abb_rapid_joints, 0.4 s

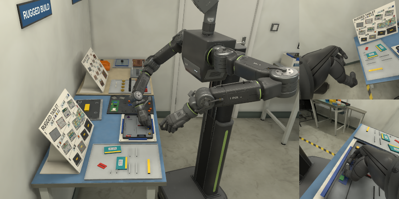R joints 34 40 -78 87 93 -48 -41, 325 -90 18, -43 4 -90, 23 97 -6, 1, tips 15 29 91, 16 47 92, 5 37 56, -8 35 50, -18 34 46. L joints 76 104 -90 124 86 -36 27, 400 375 307, 0 -31 -95, -100 0 0, 30, tips 13 -10 91, 13 -69 92, 5 -37 62, -8 -33 56, -18 -32 49. Torso joints 869. Base. Camera 767 1140 875, -30 -84 -46, -95 32 3
T_ROB_R: MoveAbsJ [34.3,39.9,-78.2,87.2,92.9,-48.4,-41.2], vmax, fine, tool0;
T_ROB_R: g_MoveTo 0.6;
T_ROB_R: Set_thumb [15.4,28.7,91.0];
T_ROB_R: Set_index [15.8,46.6,92.0];
T_ROB_R: Set_middle [5.4,37.2,56.1];
T_ROB_R: Set_ring [-8.0,35.1,50.1];
T_ROB_R: Set_little [-18.2,33.9,45.6];
T_ROB_L: MoveAbsJ [76.4,103.8,-90.5,124.4,86.0,-36.2,26.5], vmax, fine, tool0;
T_ROB_L: g_MoveTo 29.7;
T_ROB_L: Set_thumb [13.1,-10.4,90.6];
T_ROB_L: Set_index [13.2,-68.8,91.7];
T_ROB_L: Set_middle [5.4,-36.6,62.2];
T_ROB_L: Set_ring [-8.1,-33.4,55.6];
T_ROB_L: Set_little [-18.2,-32.2,49.5];
Set_torso [869.4];
Set_base [0.0,0.0,0.0];

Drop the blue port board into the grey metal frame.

T_ROB_R: MoveAbsJ [34.6,39.9,-79.9,87.6,92.9,-46.9,-40.7], vmax, fine, tool0;
T_ROB_R: g_MoveTo 0.2;
T_ROB_R: Set_thumb [15.7,32.0,89.5];
T_ROB_R: Set_index [16.2,44.0,90.7];
T_ROB_R: Set_middle [5.4,37.2,56.0];
T_ROB_R: Set_little [-18.1,33.9,45.2];
T_ROB_L: MoveAbsJ [76.4,103.8,-90.6,124.4,85.9,-36.1,26.6], vmax, fine, tool0;
T_ROB_L: g_MoveTo 29.9;
T_ROB_L: Set_thumb [13.8,-10.3,90.9];
T_ROB_L: Set_middle [5.5,-36.9,61.8];
T_ROB_L: Set_little [-18.0,-32.3,48.8];
Set_torso [870.2];
